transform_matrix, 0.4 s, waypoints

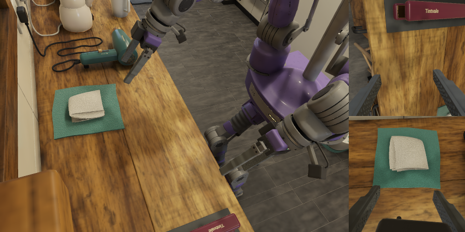R 550 -76 980, 49 -9 -87, -17 -99 1, 80. L 386 277 941, 47 -11 -88, 88 7 46, 78. Camera 665 445 1430, -31 -55 -77, -93 36 11
right matrix: 0.856 -0.166 0.490 0.550 -0.141 -0.986 -0.088 -0.076 0.498 0.006 -0.867 0.980; gripper: 0.080
left matrix: -0.010 0.883 0.468 0.386 0.991 0.072 -0.114 0.277 -0.134 0.463 -0.876 0.941; gripper: 0.078

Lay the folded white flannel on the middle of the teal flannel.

done
